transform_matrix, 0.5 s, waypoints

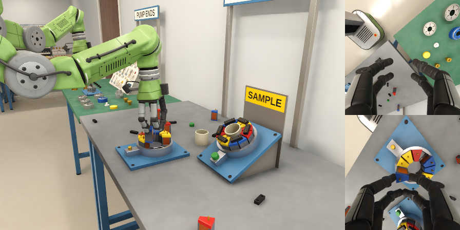R 454 -155 983, 6 -6 -100, 73 69 0, 22, tips 18 -19 146, 18 20 146, -18 6 142, -18 -6 142. L 387 458 1079, 11 -9 -99, 64 77 0, 40, tips 18 28 147, 18 -28 147, -18 -28 146, -18 28 147. Base. Camera 143 -831 1263, 46 83 -31, 87 -48 -1
right matrix: -0.685 0.727 0.056 0.454 0.724 0.687 -0.059 -0.155 -0.081 0.000 -0.997 0.983; gripper: 0.022; thumb: 0.018 -0.019 0.146; index: 0.018 0.020 0.146; middle: -0.018 0.006 0.142; ring: -0.018 -0.006 0.142
left matrix: -0.760 0.641 0.107 0.387 0.634 0.768 -0.089 0.458 -0.140 0.000 -0.990 1.079; gripper: 0.040; thumb: 0.018 0.028 0.147; index: 0.018 -0.028 0.147; middle: -0.018 -0.028 0.146; ring: -0.018 0.028 0.147
base: 0.000 0.000 0.000

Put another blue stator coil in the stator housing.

right matrix: -0.685 0.726 0.057 0.453 0.724 0.687 -0.058 -0.155 -0.082 0.002 -0.997 0.963; gripper: 0.007; thumb: 0.018 -0.004 0.140; index: 0.018 -0.002 0.137; middle: -0.018 0.000 0.139; ring: -0.018 0.000 0.139
left matrix: -0.760 0.641 0.107 0.387 0.634 0.768 -0.089 0.458 -0.139 0.000 -0.990 1.079; ring: -0.018 0.027 0.147
